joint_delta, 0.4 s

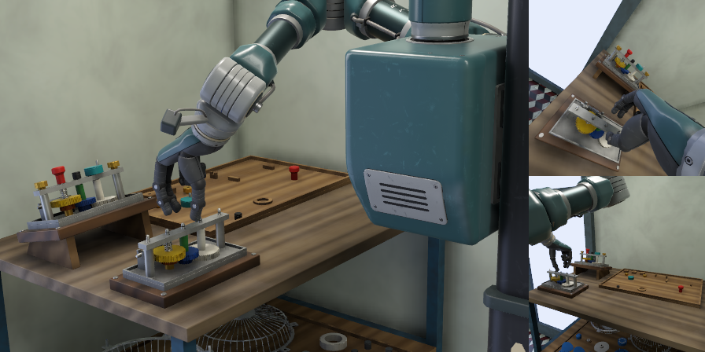R joints 109 15 -108 122 -118 85 -67, 447 61 110, 3 -4 -100, 100 -5 3, 36, tips 15 22 124, 24 73 126, 6 72 125, -10 40 66, -22 39 60. Torso joints 630. Camera -471 956 518, 62 -74 -27, -77 -64 -3

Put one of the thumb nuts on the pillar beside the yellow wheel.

R511504511499516503490501t500500500m500500500r500500500l500500500
